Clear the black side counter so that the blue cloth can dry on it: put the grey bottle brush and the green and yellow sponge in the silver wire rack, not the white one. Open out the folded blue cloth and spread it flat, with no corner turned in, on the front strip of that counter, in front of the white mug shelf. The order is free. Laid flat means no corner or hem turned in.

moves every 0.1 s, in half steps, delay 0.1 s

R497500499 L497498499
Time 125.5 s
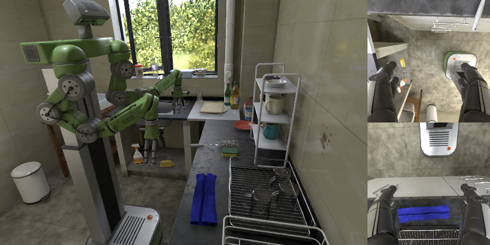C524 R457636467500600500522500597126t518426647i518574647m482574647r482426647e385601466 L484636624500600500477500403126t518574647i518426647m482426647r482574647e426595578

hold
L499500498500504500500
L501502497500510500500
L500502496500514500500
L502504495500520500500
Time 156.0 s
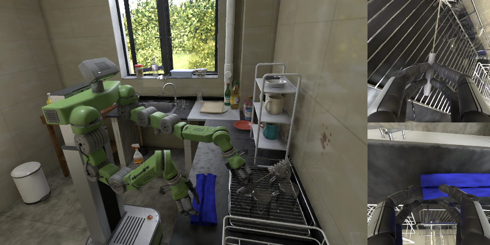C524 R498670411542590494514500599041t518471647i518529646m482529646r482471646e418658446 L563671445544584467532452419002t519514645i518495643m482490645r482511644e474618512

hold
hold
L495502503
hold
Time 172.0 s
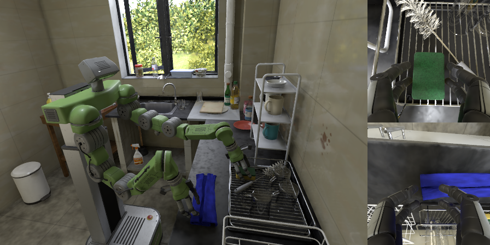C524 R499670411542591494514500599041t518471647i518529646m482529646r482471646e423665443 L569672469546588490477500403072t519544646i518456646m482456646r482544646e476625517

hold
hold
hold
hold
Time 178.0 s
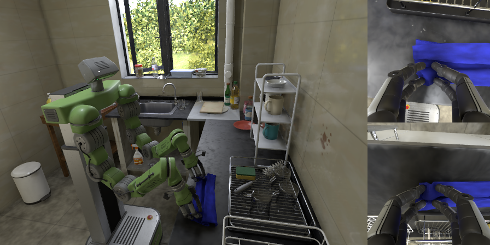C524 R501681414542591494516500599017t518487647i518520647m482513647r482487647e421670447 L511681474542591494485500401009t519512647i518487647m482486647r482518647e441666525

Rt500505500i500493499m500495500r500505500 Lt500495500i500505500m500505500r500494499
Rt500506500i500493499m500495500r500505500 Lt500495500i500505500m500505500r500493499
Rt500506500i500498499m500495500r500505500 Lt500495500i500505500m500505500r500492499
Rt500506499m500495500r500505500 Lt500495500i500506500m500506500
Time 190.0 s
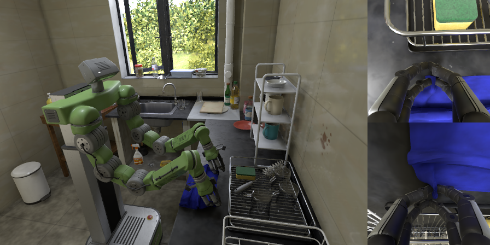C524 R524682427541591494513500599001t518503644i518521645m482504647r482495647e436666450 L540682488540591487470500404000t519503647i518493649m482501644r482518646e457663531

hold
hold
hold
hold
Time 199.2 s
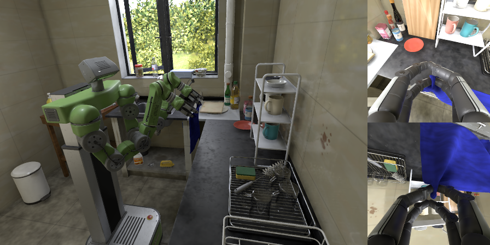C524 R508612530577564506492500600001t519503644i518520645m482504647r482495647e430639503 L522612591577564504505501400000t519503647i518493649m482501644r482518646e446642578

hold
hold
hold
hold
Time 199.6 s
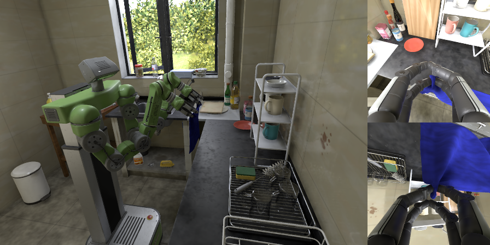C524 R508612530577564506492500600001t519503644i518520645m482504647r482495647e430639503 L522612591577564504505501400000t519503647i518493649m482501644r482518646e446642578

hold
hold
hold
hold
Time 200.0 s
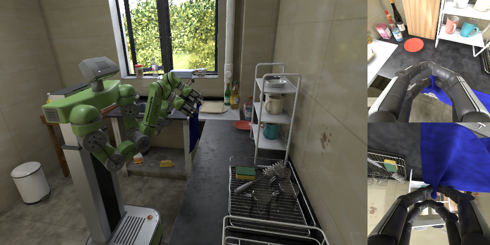C524 R508612530577564506492500600001t519503644i518520645m482504647r482495647e430639503 L522612591577564504505501400000t519503647i518493649m482501644r482518646e446642578

R497520499499500503500 L497522499499500503500
R499546498500500504500 L499548498498500505500
R503568496500500509500 L501568497499500507500
R509578496500498509500 L508578494498500510500
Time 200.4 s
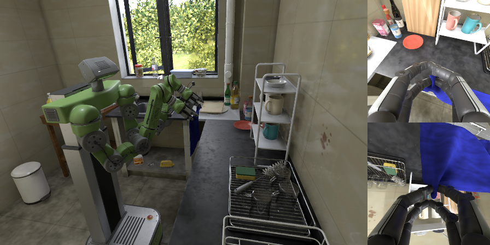C524 R508619530575566506492500600001t519503644i518520645m482504647r482495647e430642503 L522619591575566504505500400000t519503647i518493649m482501644r482518646e445646577

R527578492499498507500 L527578492498500510500
R547572486500500504500 L548570488500502509500e506528490
R561564484e514520491 L563562483501504506500e520522490
R569558482e524522482 L571558482500506504500e517512494
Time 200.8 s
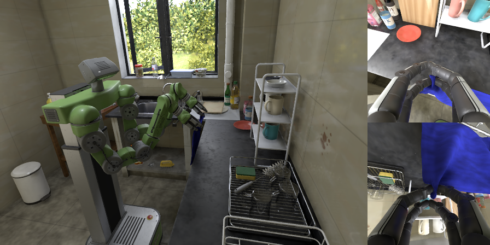C524 R516636528571570506492500600001t519503644i518520645m482504647r482495647e431652499 L530636589570571502504500400000t519503647i518493649m482501644r482518646e444654575

R571554482 L573554481500506504500
R570554480500500500500 L573554481500504504500
R571554482 L573552481502504504500
R573556481 L574554482502504504500
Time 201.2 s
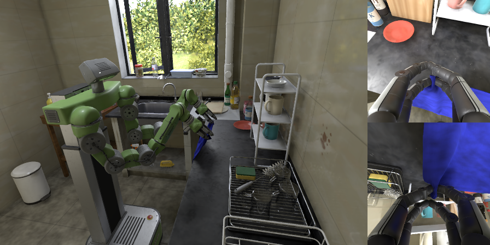C524 R532648525571570505492500600001t519503644i518520645m482504647r482495647e437656495 L546649585567574500500500400000t519503647i518493649m482501644r482518646e450656573

R573554481 L574554482499506503500
R571554482500498500500 L572554483499506503500
R567550481 L569550482502504504500
R565546482 L565544482502504504500
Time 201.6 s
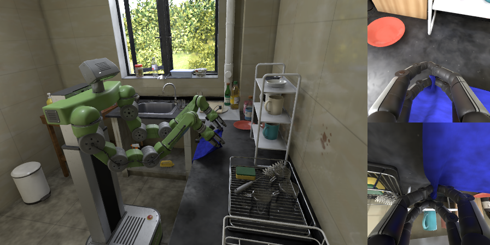C524 R548661521570571506492500600001t519503644i518520645m482504647r482495647e443657492 L562661581564577497496499400000t519503647i518493649m482501644r482518646e458656572

R558538483 L559538485501502502500
R552532484501498497500 L554532488501500502500
R547528486501496497500 L549526487501500502500
R543524488 L545522487499500503500
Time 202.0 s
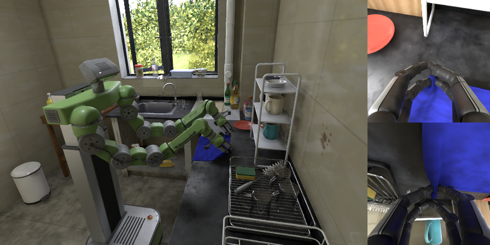C524 R561670518570571507491500600001t519503644i518520645m482504647r482495647e448655490 L575670578561579497495500400000t519503647i518493649m482501644r482518646e467653571

R541522489500496500500 L543522488
R541522489 L541522489501500502500
R537522489 L536522492
R529522491499498498500 L530520492
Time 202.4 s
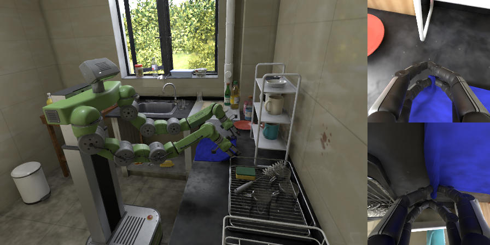C524 R571676516570571508489500599001t519503644i518520645m482504647r482495647e454650488 L585676575559581497495500400000t519503647i518493649m482501644r482518646e474649570

R515520495 L516522497500500500500
R505518497 L505518497
R499510498 L499510498
hold
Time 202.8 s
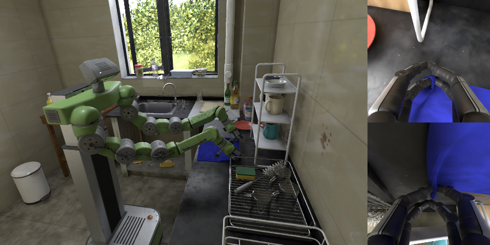C524 R574681515570571508488500599001t519503644i518520645m482504647r482495647e456647488 L589681575558581497495499400000t519503647i518493649m482501644r482518646e477647570

R496500497
hold
hold
hold
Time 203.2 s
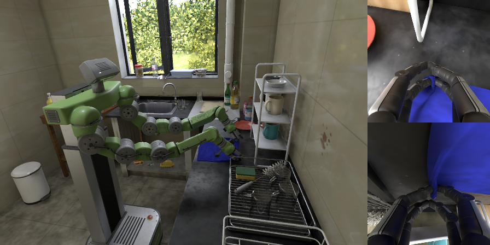C524 R574681515570571508488500599001t519503644i518520645m482504647r482495647e456647488 L589681575559581497495499400000t519503647i518493649m482501644r482518646e477647570

L496498497
hold
L496496497
hold
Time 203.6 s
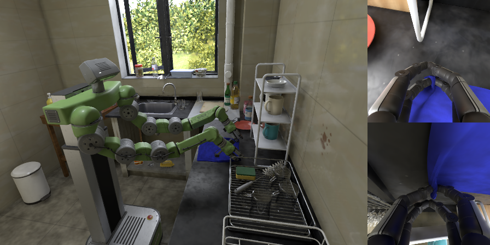C524 R574681515570571508488500599001t519503644i518520645m482504647r482495647e456647488 L589681575559581497495499400000t519503647i518493649m482501644r482518646e477647569

hold
hold
hold
hold
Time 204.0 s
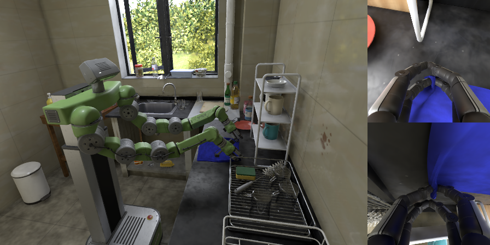C524 R574681515570571508488500599001t519503644i518520645m482504647r482495647e456647488 L589681575559581497495499400000t519503647i518493649m482501644r482518646e477647569

hold
hold
hold
hold
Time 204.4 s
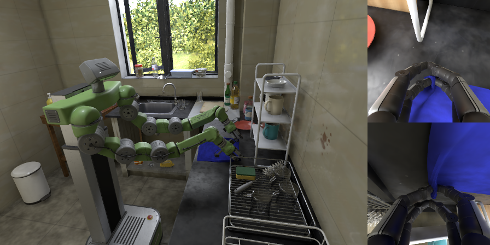C524 R574681515570571508488500599001t519503644i518520645m482504647r482495647e456647488 L589681575559581497495499400000t519503647i518493649m482501644r482518646e477647569

hold
hold
hold
hold
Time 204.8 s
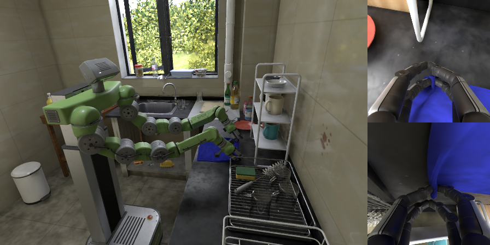C524 R574681515570571508488500599001t519503644i518520645m482504647r482495647e456647488 L589681575559581497495499400000t519503647i518493649m482501644r482518646e477647569

hold
hold
hold
hold
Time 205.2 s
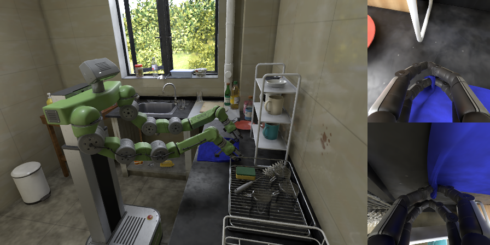C524 R574681515570571508488500599001t519503644i518520645m482504647r482495647e456647488 L589681575559581497495499400000t519503647i518493649m482501644r482518646e477647569

hold
hold
hold
hold
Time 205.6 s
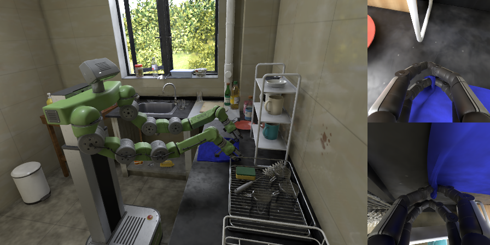C524 R574681515570571508488500599001t519503644i518520645m482504647r482495647e456647488 L589681575559581497495499400000t519503647i518493649m482501644r482518646e477647569

hold
hold
hold
hold
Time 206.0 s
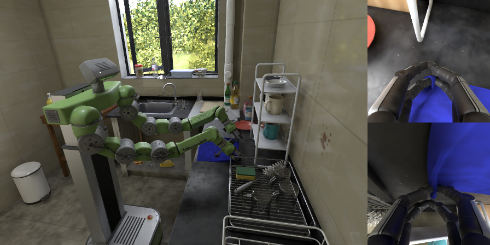C524 R574681515570571508488500599001t519503644i518520645m482504647r482495647e456647488 L589681575559581497495499400000t519503647i518493649m482501644r482518646e477647569

hold
hold
hold
hold
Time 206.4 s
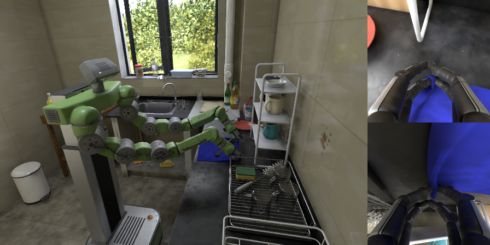C524 R574681515570571508488500599001t519503644i518520645m482504647r482495647e456647488 L589681575559581497495499400000t519503647i518493649m482501644r482518646e477647569

hold
hold
hold
hold
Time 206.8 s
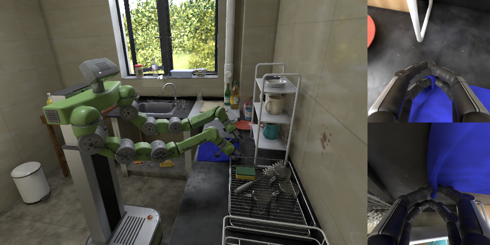C524 R574681515570571508488500599001t519503644i518520645m482504647r482495647e456647488 L589681575559581497495499400000t519503647i518493649m482501644r482518646e477647569

hold
hold
hold
hold
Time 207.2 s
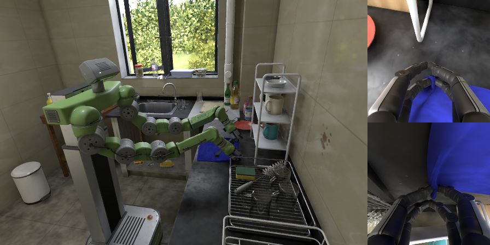C524 R574681515570571508488500599001t519503644i518520645m482504647r482495647e456647488 L589681575559581497495499400000t519503647i518493649m482501644r482518646e477647569

hold
hold
hold
hold
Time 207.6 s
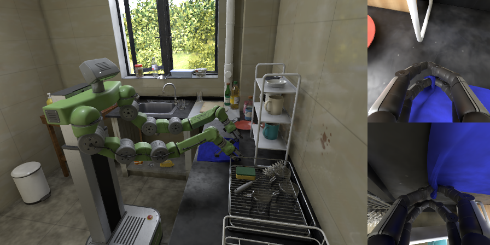C524 R574681515570571508488500599001t519503644i518520645m482504647r482495647e456647488 L589681575559581497495499400000t519503647i518493649m482501644r482518646e477647569

hold
hold
hold
hold
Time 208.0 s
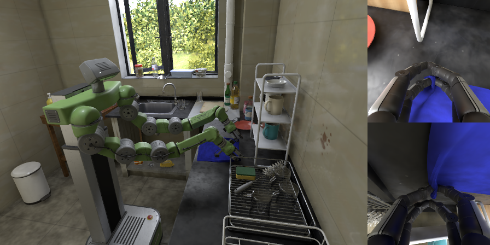C524 R574681515570571508488500599001t519503644i518520645m482504647r482495647e456647488 L589681575559581497495499400000t519503647i518493649m482501644r482518646e477647569

Ri500466483m500463474r500537474 Lm500528480r500466482
Rt500508493i500474489m500475483r500525483 Lt500485490i500527482m500516489r500475489
Rt500487501i500492498m500501496r500500496 Lt500509498i500500495m500490500r500495498
Rt500476502i500505501m500520499r500481499 Lt500525500i500479498m500472503r500510501
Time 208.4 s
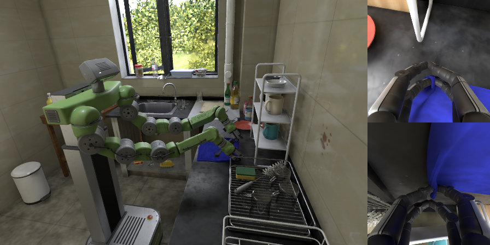C524 R574681515570571508488500599002t519502644i518519645m482505647r482495647e456647488 L589681575559581497495499400000t519504647i518494648m482500644r482518646e477647569

Rt500474503i500509501m500522500r500479500 Lt500522500i500476500m500469503r500514501
Rt500478502i500511502 Lt500517500r500515501
Rt500485501i500510502r500491501 Lm500488500r500507501
Rt500490500 Lm500494499r500502500
